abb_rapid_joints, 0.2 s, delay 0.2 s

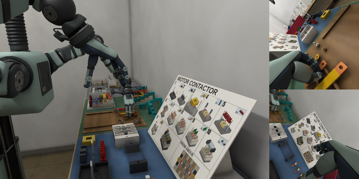R joints 170 74 59 130 84 -23 -49, 369 -295 304, -1 0 -100, 95 30 0, 81, tips 13 -10 103, 18 89 104, 3 90 105, -11 90 102. L joints 118 20 -2 92 -37 -31 -88, 482 187 16, 0 -4 -100, -4 100 -4, 12, tips 13 -27 105, 20 -51 106, 5 -51 106, -8 -34 55. Torso joints 742. Base. Camera 367 -780 394, 16 96 -23, 98 -17 -4
T_ROB_R: MoveAbsJ [170.0,74.4,59.4,129.7,83.9,-22.7,-49.3], vmax, fine, tool0;
T_ROB_R: g_MoveTo 80.6;
T_ROB_R: Set_thumb [12.5,-10.4,103.3];
T_ROB_R: Set_index [17.8,89.0,104.3];
T_ROB_R: Set_middle [3.3,89.6,105.3];
T_ROB_R: Set_ring [-10.5,89.9,102.2];
T_ROB_L: MoveAbsJ [118.0,19.9,-2.3,91.5,-36.5,-31.0,-88.4], vmax, fine, tool0;
T_ROB_L: g_MoveTo 12.1;
T_ROB_L: Set_thumb [12.6,-26.5,104.8];
T_ROB_L: Set_index [20.0,-51.3,105.5];
T_ROB_L: Set_middle [5.2,-51.2,105.8];
T_ROB_L: Set_ring [-8.1,-33.6,54.8];
Set_torso [742.4];
Set_base [0.0,0.0,0.0];

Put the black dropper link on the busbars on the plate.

T_ROB_R: MoveAbsJ [170.1,74.4,59.5,129.8,83.9,-22.8,-49.1], vmax, fine, tool0;
T_ROB_L: MoveAbsJ [125.6,21.2,-5.6,96.0,-37.1,-34.1,-88.4], vmax, fine, tool0;
T_ROB_L: g_MoveTo 0.0;
T_ROB_L: Set_thumb [14.5,-42.6,100.0];
T_ROB_L: Set_index [18.9,-44.2,103.4];
T_ROB_L: Set_middle [5.1,-43.2,101.8];
T_ROB_L: Set_ring [-8.1,-33.6,51.0];
